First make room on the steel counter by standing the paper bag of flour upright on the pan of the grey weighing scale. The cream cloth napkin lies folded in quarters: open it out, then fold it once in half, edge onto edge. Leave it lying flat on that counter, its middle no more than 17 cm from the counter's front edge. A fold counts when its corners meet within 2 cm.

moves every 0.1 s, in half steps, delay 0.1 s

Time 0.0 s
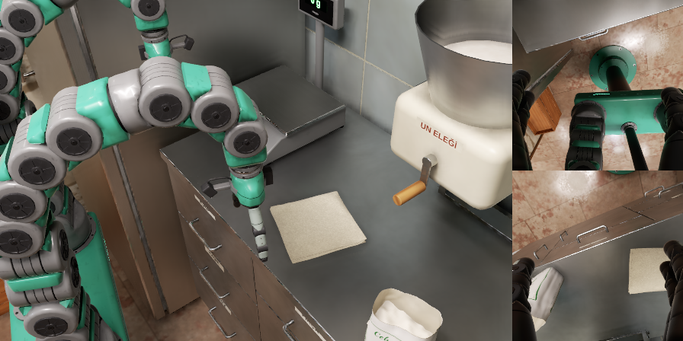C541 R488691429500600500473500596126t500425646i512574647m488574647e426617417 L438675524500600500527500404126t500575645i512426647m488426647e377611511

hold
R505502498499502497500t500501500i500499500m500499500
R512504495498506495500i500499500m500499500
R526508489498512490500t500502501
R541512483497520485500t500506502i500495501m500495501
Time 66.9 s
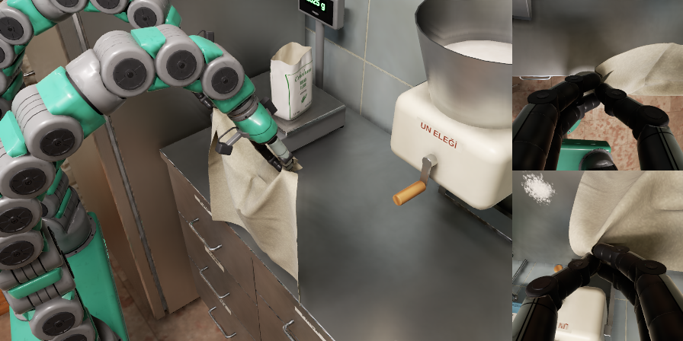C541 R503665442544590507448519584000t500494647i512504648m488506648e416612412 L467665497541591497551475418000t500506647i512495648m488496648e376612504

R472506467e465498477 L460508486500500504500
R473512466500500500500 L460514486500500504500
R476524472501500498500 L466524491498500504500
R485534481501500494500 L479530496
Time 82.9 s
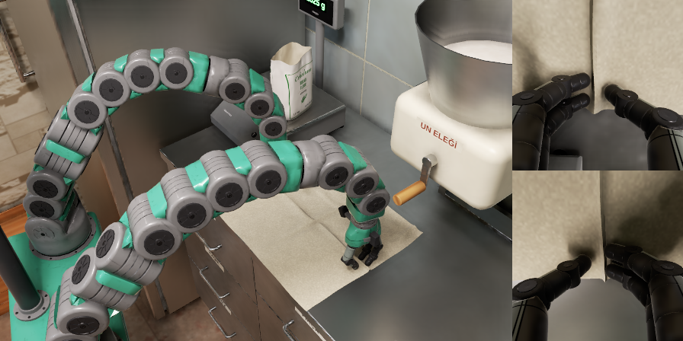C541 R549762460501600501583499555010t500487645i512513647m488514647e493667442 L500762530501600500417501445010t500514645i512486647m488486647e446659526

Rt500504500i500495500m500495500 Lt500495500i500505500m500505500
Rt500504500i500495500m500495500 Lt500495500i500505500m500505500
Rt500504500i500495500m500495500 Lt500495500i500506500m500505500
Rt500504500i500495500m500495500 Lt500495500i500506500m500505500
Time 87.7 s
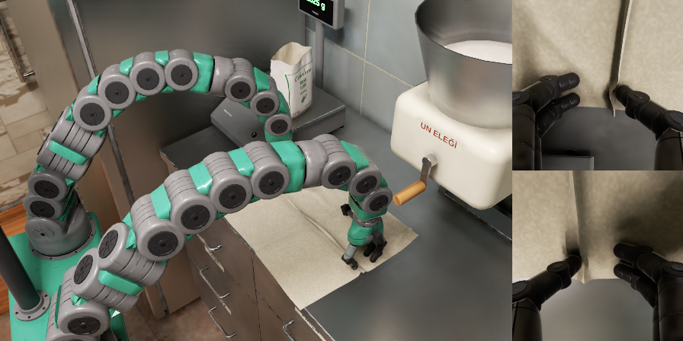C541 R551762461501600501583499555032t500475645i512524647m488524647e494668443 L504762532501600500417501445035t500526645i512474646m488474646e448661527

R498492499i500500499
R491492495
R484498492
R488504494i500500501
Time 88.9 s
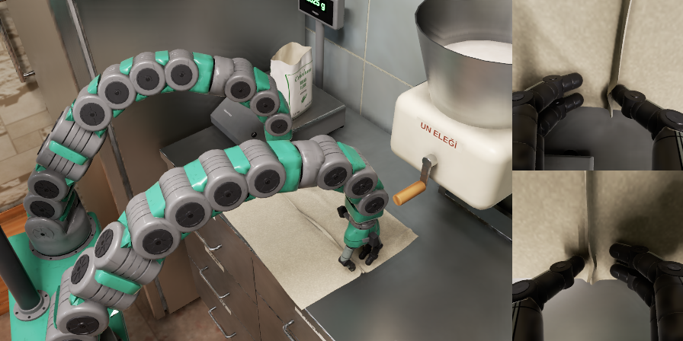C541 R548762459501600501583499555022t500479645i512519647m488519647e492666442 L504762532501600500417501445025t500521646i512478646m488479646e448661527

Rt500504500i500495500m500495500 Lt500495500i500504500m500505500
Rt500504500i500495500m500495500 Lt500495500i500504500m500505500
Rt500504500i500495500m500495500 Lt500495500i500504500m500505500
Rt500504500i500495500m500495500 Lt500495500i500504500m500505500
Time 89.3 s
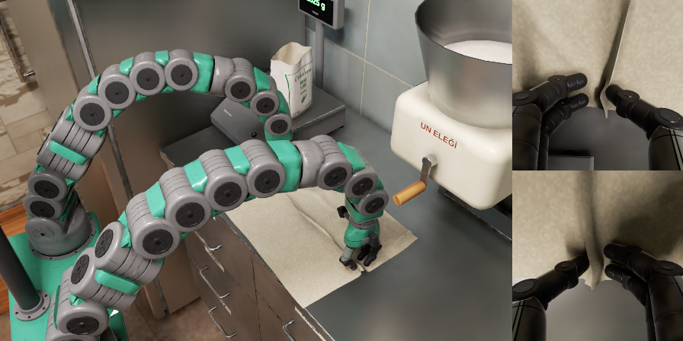C541 R548762459501600501583499555012t500484645i512513647m488513647e492666442 L504762532501600500417501445014t500515645i512483646m488485647e448661527

Rt500504501i500495500m500495500 Lt500495500i500504500m500505500
Rt500504501i500495500m500495500 Lt500495500i500504500m500505500
Rt500504500i500495500m500495500 Lt500495500i500504500m500505500
Rt500505500i500495500m500495500 Lt500496500i500504500m500505500
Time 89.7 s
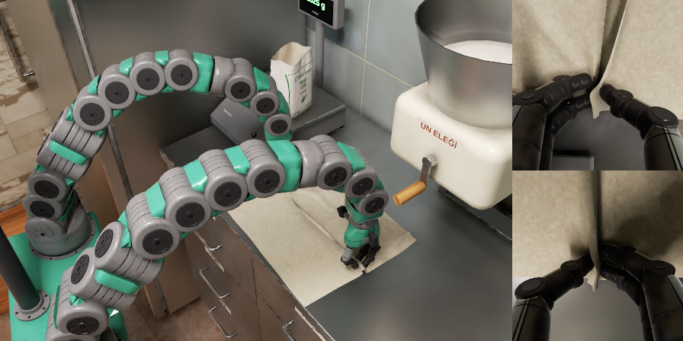C541 R548762459501600501583499555001t500489645i512507647m488507647e492666442 L504762532501600501417501445003t500509645i512487646m488490647e448661527

Rt500505500i500495500m500495500 Lt500496500i500504500m500505500
Rt500504500i500495500m500495500 Lt500496500i500504500m500505500
Ri500495500m500495500 Lt500496500i500505500m500505500
Rt500505498i500496498m500496498 Lt500495500i500505500m500506500
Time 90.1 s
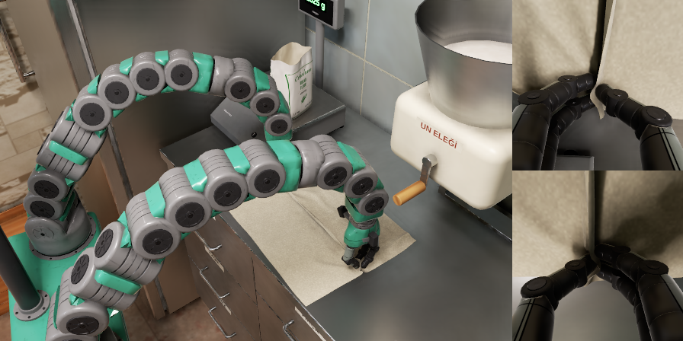C541 R548762460501600501583499555000t500491646i512504648m488504648e492666442 L504762532501600501417501445000t500506646i512491647m488494647e448661527

Rt500509497i500493497m500493497 Lt500499499i500505500m500506499
Rt500512495i500491496m500492496 Lt500499499i500506500m500502499
Li500507499
Lt500495498i500503498m500504498
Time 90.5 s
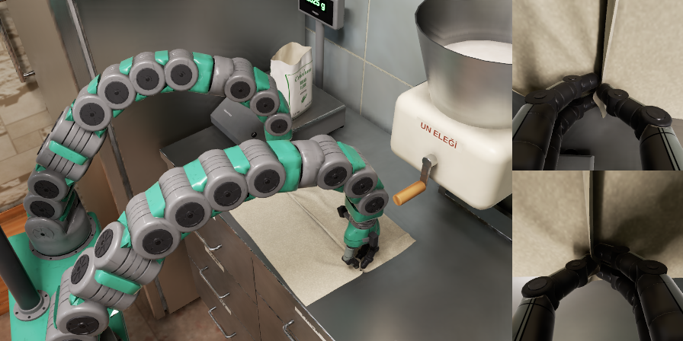C541 R548762460501600501583499555000t500492646i512504647m488504647e492666442 L504762532501600501417501445000t500507646i512494648m488495648e448661527

Lt500492497i500504497m500507497
Lt500489495i500507496m500510496
Lt500489495
hold
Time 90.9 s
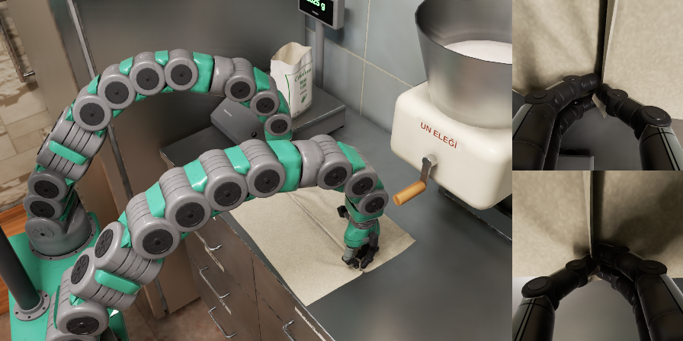C541 R548762460501600501583499555000t500492646i512504647m488504647e492666442 L504762532501600501417501445000t500506646i512494647m488495647e448661527

hold
R500496500 L498496499
R498488499 L496486498
R495472497 L493470496
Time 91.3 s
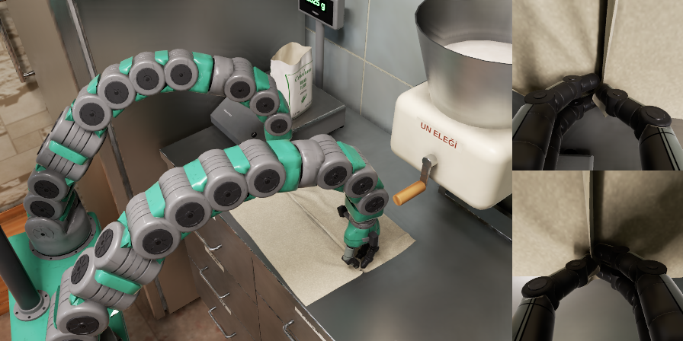C541 R548761459501600501583499555000t500492646i512504647m488504647e492666442 L503761532501600501417501445000t500506646i512494647m488496648e447660527

R491458495499500502500 L492458494
R490444493 L489444492499498502500
R487438491499498502500 L483436489
R480434487 L476434485
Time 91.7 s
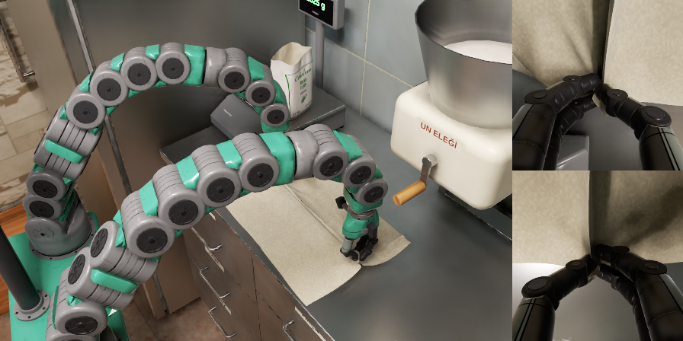C541 R546750458501600500583499556000t500492646i512504647m488504647e489659440 L501750530501600500417501444000t500506646i512494647m488496648e443654526

R474432484 L472434481
R466428478499500502500 L466430475
R462428473 L458428472
R457430471 L453430469e447456488
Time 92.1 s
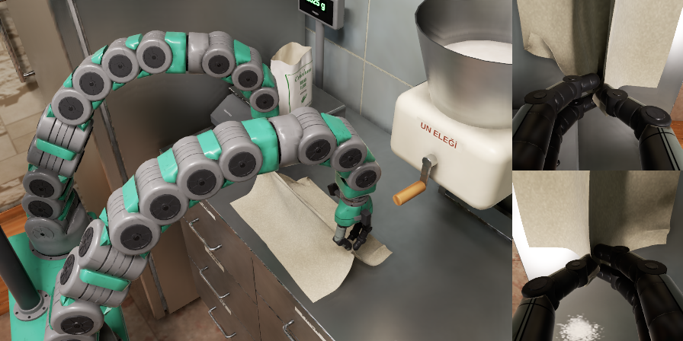C541 R540736454501600500583499556000t500492646i512504647m488504647e480649437 L494736526501600500417501444000t500506646i512494647m488496648e434644522

R456430468 L450432465
R450436465 L447434463
R447442463 L443442461
R442448461 L438448459
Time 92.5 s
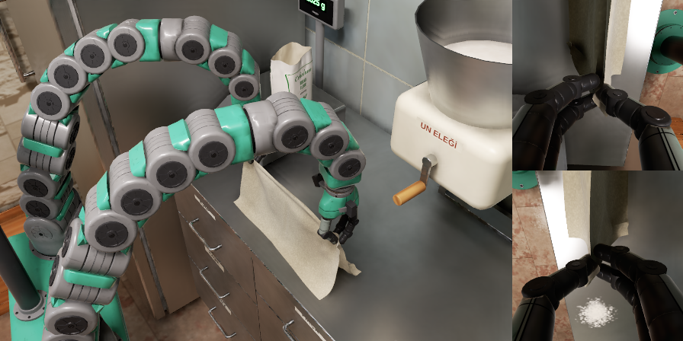C541 R530722447501600501583499556000t500492646i512504648m488504647e469639432 L483723518501600500417501444000t500506646i512494647m488496648e421635519

R437456456 L434456454
R435466457 L434468454
R436474458 L435474457
R440486460 L440484460
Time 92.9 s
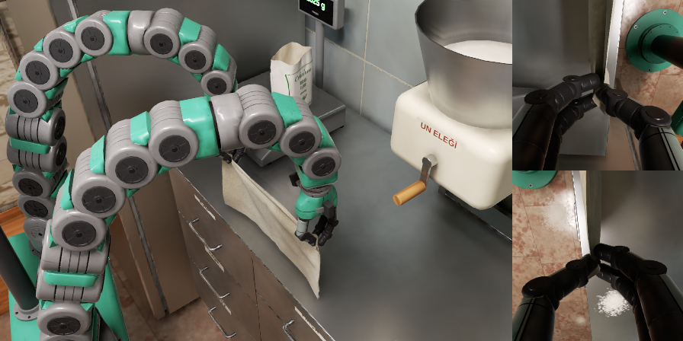C541 R516715438501600501583499556000t500492646i512504648m488504647e456631426 L469715509501600501417501444000t500506646i512494647m488496648e408628515

R445494462 L443494461
R453510469 L451510468
R462520473 L462520473
R475528483 L473530482
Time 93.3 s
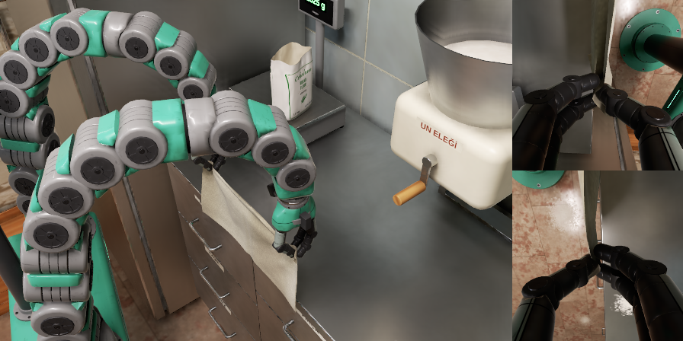C541 R507716432501600500583499556000t500492646i512504648m488504647e447628422 L459716502500600500417501444000t500506646i512494647m488496648e400626511

R481536488 L482536486
R490538493 L492536494
R497534496 L495534497
R498526499 L498528499e507510508
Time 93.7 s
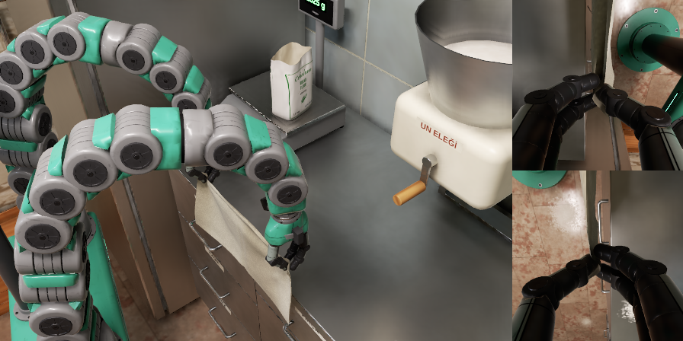C541 R504724430500600500583500556000t500492646i512504648m488504647e446630421 L457724500500600500417500444000t500506646i512494647m488496648e400628510

R498518499 L500518500
hold
R500502500
L500500500
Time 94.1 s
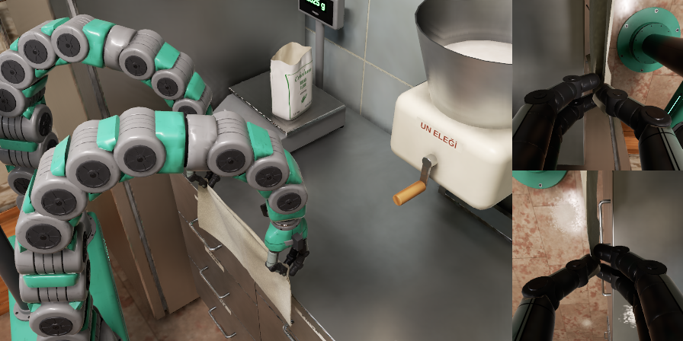C541 R504726430500600500583500556000t500492646i512504648m488504647e447630421 L457726500500600500417500444000t500506646i512494647m488496648e400629511

hold
hold
hold
hold
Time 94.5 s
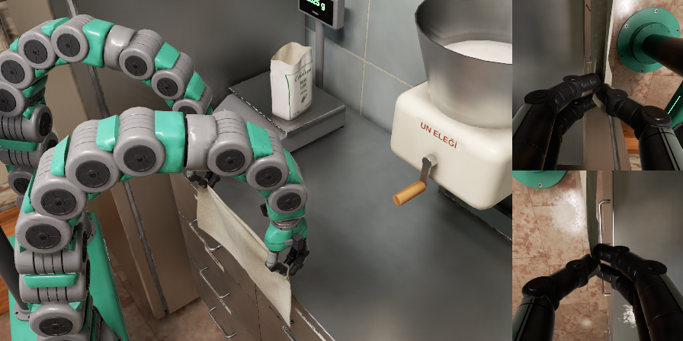C541 R504726430500600500583500556000t500492646i512504648m488504647e447630421 L457726500500600500417500444000t500506646i512494647m488496648e400629511

hold
hold
hold
hold
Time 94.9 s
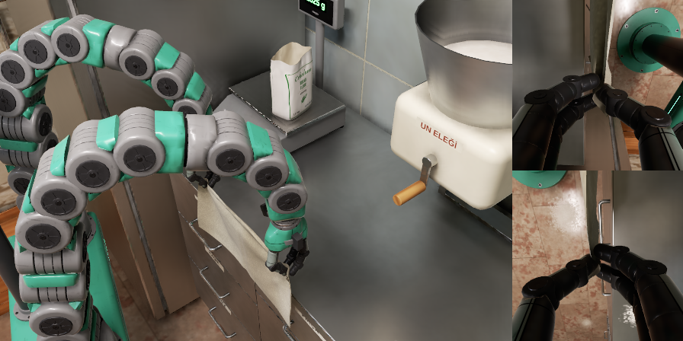C541 R504726430500600500583500556000t500492646i512504648m488504647e447630421 L457726500500600500417500444000t500506646i512494647m488496648e400629511

hold
hold
hold
R500492500501500498500 L500490500501500498500
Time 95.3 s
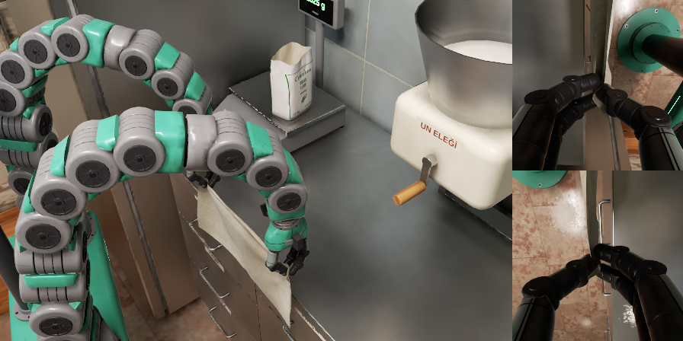C541 R504726430500600500583500556000t500492646i512504648m488504647e447630421 L457726500500600500417500444000t500506646i512494647m488496648e400629511

R502480501503500495500 L500480500503500495500
R503466499506500492500e473484491 L503466499506500492500
R506456501509500487500 L506456501508500489500
R520452506512500481500 L519452507512500481500
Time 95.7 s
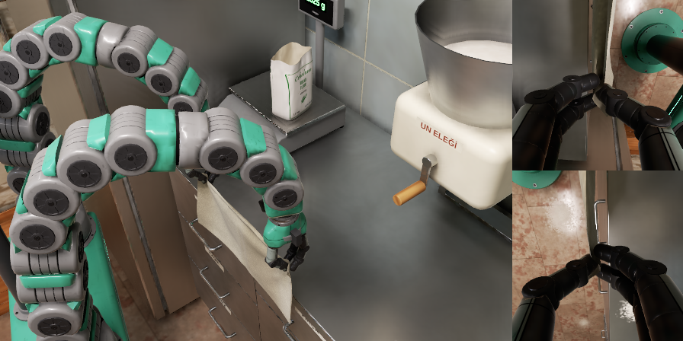C541 R505720430506600504583493556000t500492646i512504648m488504647e442628419 L457720500506600504417507444000t500506646i512494647m488496648e396626508

R534454518514500478500 L533458515516500479500
R553468528517500475500 L551470527517500475500
R566482537518500473500 L568480538518500473500
R579492543520500470500 L580490546520500470500
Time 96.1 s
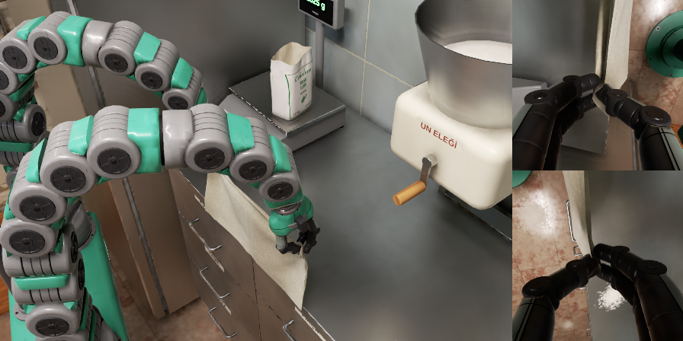C541 R515713435522596515580473554000t500492646i512504648m488504647e440626415 L468713506522596515420527446000t500506646i512494647m488496648e393624502

R585498549520500470500 L585498549521500468500
R589500551520500470500 L589502551521500468500
R589502551520500470500 L589502551520500470500
R584504551520500470500 L584504551517502471500
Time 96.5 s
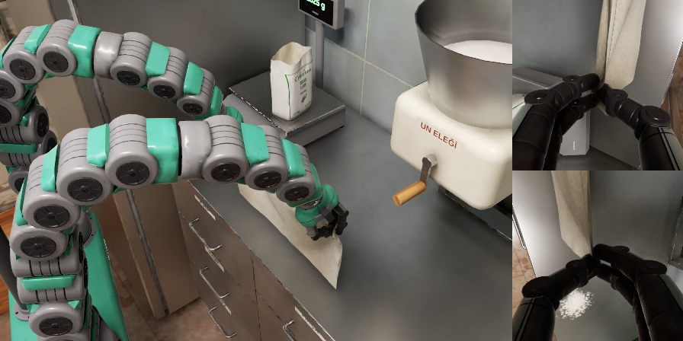C541 R534712446540587528572451549000t500492646i512504648m488504647e447630413 L486712516540587529428549451000t500506646i512494647m488496648e399628496

R581506549517500473500 L582506550516502474500
R579510548515500476500 L581508549515500476500
R575514546514500478500 L578512545514500478500
R567518540512500481500 L566518541512502481500
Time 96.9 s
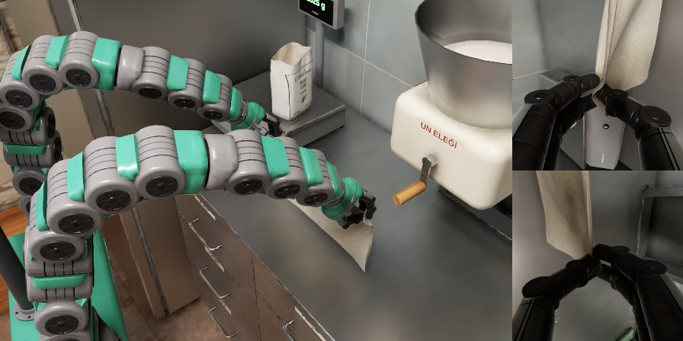C541 R550714456553576537563436543000t500492646i512504648m488504647e457637413 L503714526553577537437564457000t500506646i512494647m488496648e409635493

R553524532510500485500 L555522533508502484500
R538532522506502488500 L535528523506500488500
R517538511504502493500 L520534510
R496534498 L496536498
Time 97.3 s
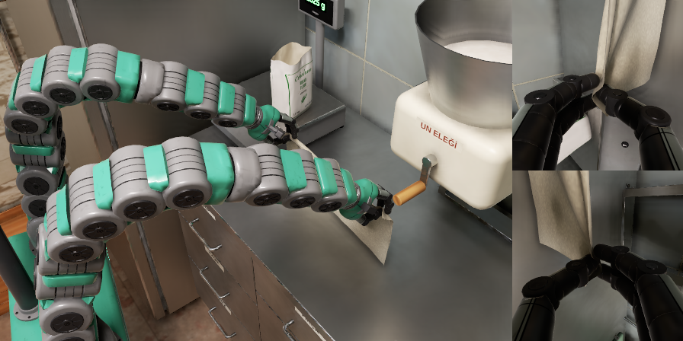C541 R559719461559570540559429539000t500492646i512504648m488504647e464643413 L511719531558570540442571461000t500506646i512494647m488496648e415641491

R478532486499500502500 L481532485498502499500
R464526474495500504500 L461526475498502504500
R453524469495500506500 L453524469496500507500
R449526464496500507500 L450524465494500508500
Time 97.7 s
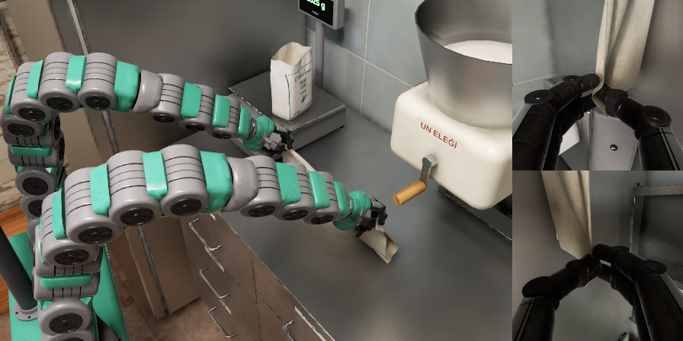C541 R552725457558572538560431540000t500492646i512504648m488504647e461643410 L504725527558572539440570460000t500506646i512494647m488496648e412642487

R447532463495500509500 L447530463494500508500e471494491
R444542464495498509500 L444540464494500508500
R449548464494498508500 L449548464495500509500
R450558467493500510500 L452556466495498509500
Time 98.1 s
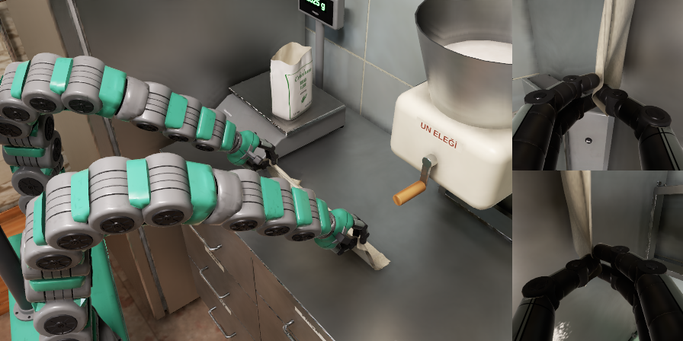C541 R541733449554576537563435543000t500492646i512504648m488504647e456644404 L493733519554576536437565458000t500506646i512494647m488496647e406643483

R452560466494500511500 L451560468494498511500
R458558469494500511500 L455560470493500510500
R460560473493500510500 L460560473492500511500
R463558476492500511500 L463560476492500511500
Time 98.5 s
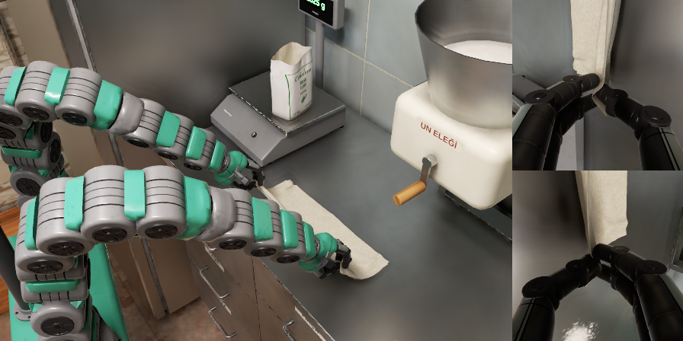C541 R531746443549581533567441545000t500492646i512504647m488504647e455647401 L484746513549580533433559455000t500506646i512494647m488496647e405646479

R466554478492500511500 L466554478492500511500
R472548481492500511500 L472546481492500511500
R474542484492500511500 L477540484492500511500
R480534487494500511500 L482532486494500511500
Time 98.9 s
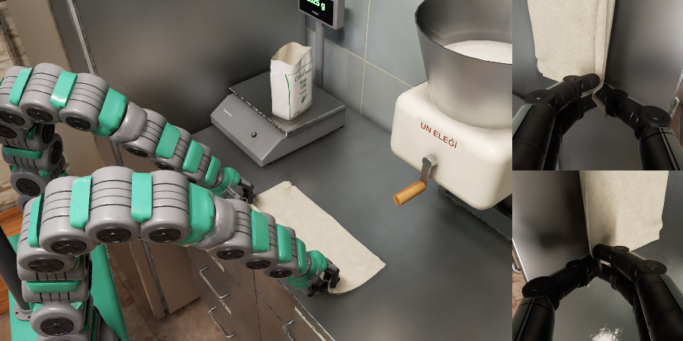C541 R525756438543586529571448548000t500492646i512504647m488504647e456649402 L478756509543586529429552452000t500506646i512494647m488496647e407649480

R483524489495500509500 L486524488495500509500
R490516493 L490516493495500504500
R493510496496500503500 L493510496496500503500
hold
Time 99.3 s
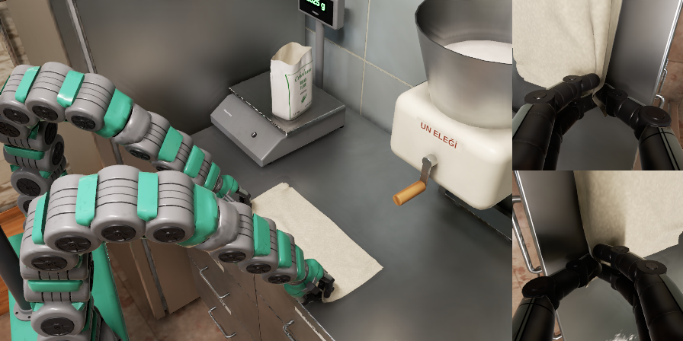C541 R523760437539588527573453549000t500492646i512504647m488504647e457650403 L475760507539588527427547451000t500506646i512494647m488496647e409650481

hold
hold
hold
hold
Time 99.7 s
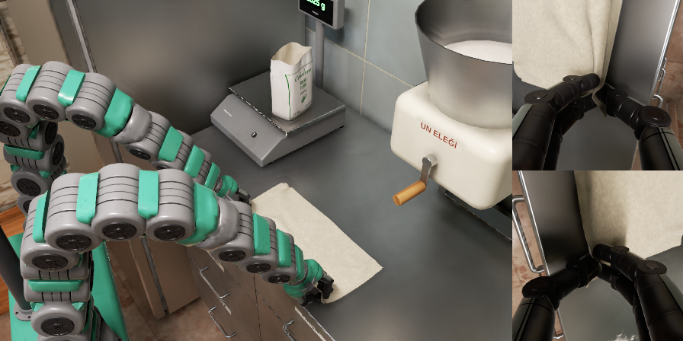C541 R522760437539588526573453550000t500492646i512504647m488504647e457650404 L475760507539588526427547450000t500506646i512494647m488496647e409649481

Rt500509496i500493497m500494497 Lt500491496i500506497m500508497
Rt500501498i500501498m500501498 Lt500500498i500499498m500499498
Rt500493499i500510499m500510499 Lt500509499i500492499m500490499
Rt500489500i500513500m500513500 Lt500512500i500489500m500487499
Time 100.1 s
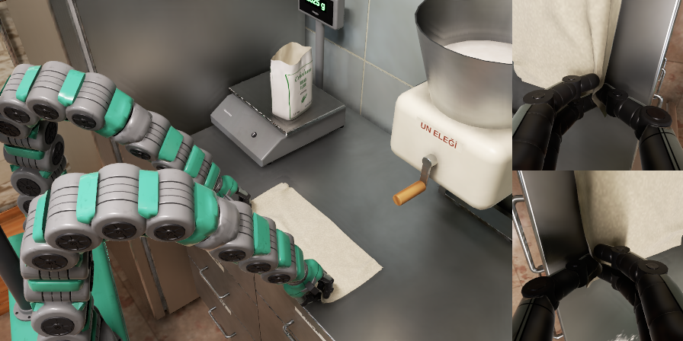C541 R522760437539588526573453550000t500492645i512506646m488506646e457650404 L475760507539588526427547450000t500508645i512492646m488494646e409649481

Ri500512500m500512500 Lt500512500m500488500
Ri500506500m500506500 Lt500506500m500494500
Lt500502500
hold
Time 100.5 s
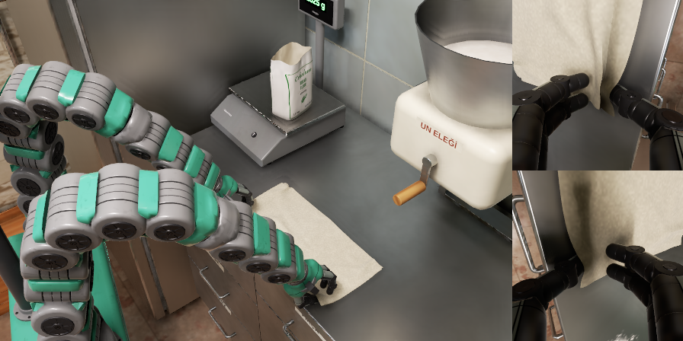C541 R522760437539588526573453550018t500482646i512517646m488517646e457650404 L475760507539588526427547450018t500519645i512483647m488483646e409649481

hold
hold
R496500495 L495500497
R490500493499500502500 L490500493499500502500
